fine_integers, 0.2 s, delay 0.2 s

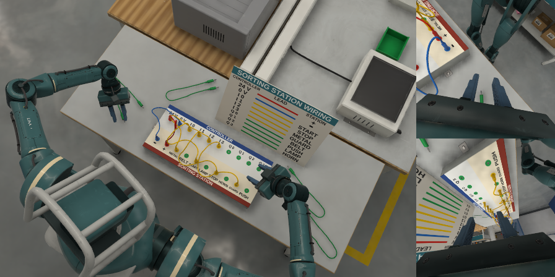R 420 -283 221, 17 62 -76, -96 27 0, 49. L 379 283 117, -46 -36 -81, -61 80 -1, 31. Base. Camera 110 -253 1511, 25 13 -96, 49 -87 1
42032,-28304,22146,-15269,20143,5607,4920,37929,28307,11726,8063,-24011,2746,3065,0,0,0

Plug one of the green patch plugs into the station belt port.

42041,-28303,22145,-15269,20140,5607,4920,40038,30412,8619,9328,-22279,3812,3065,-1,1,0
